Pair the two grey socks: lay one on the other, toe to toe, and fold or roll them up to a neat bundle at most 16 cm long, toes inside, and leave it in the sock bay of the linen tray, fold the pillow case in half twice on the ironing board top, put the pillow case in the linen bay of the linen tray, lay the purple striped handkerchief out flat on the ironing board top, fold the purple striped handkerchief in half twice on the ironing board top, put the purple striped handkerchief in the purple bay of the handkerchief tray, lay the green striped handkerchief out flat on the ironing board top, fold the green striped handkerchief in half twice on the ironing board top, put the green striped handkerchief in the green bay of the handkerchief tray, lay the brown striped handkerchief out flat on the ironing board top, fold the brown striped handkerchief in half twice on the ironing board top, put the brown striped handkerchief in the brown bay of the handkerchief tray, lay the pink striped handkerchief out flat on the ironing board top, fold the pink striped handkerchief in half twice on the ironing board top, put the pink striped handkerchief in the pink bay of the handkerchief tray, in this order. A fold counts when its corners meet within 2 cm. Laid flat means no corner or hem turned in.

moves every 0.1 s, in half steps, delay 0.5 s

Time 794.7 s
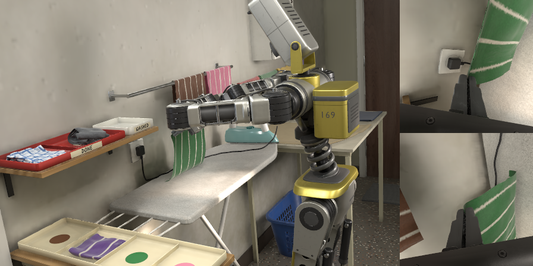C514 R494608736432558544549581469002e589574755 L465607690431558543549581468002e477569599

R534540478498500497500 L529536479495500496500
R533538481497500495500 L531536478497500495500
R531538482 L529540479498500497500
R531538482498500497500e507514500 L526542478498498497500e500518500
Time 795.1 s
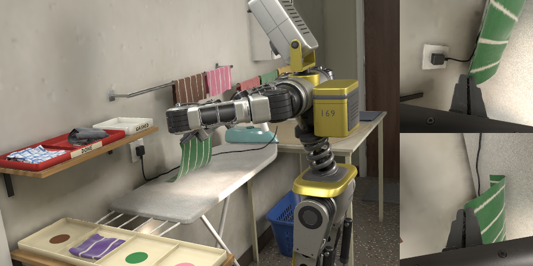C514 R501616731434562542552579467002e591577755 L472615685434562542552579467002e477573597

R531540482 L530542480
R529538483499502498500 L531538482
R529536483499502498500 L533538481497500499500
R530538480499500498500 L530538480498500497500
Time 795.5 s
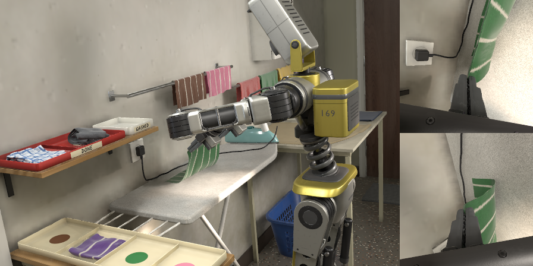C514 R508625726435564541554577466002e594582755 L479623680435564541554577465002e477578596

R528540481499500498500 L530538480498500497500
R529540483498500497500 L529536479
R529540483 L530538480499500498500
R532540484e506520494 L530538480
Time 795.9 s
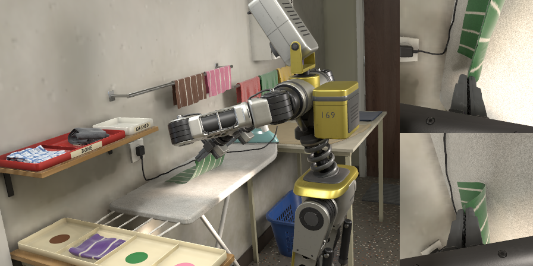C514 R515633722436565541555576465002e595586755 L486632676436565540555576465002e478583597

R533540481 L530540480
R534538478 L528540481e508524507
R534536478 L530536480
R533532481 L533532481
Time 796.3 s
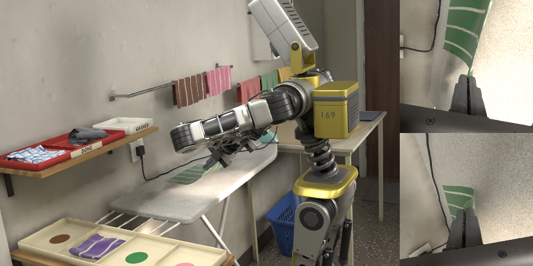C514 R522642718437567540557574464002e597591754 L493640672437567540556574464002e480589597

R528522484 L528524484
R518512487 L518516487
R509506495 L509508492
L503502498
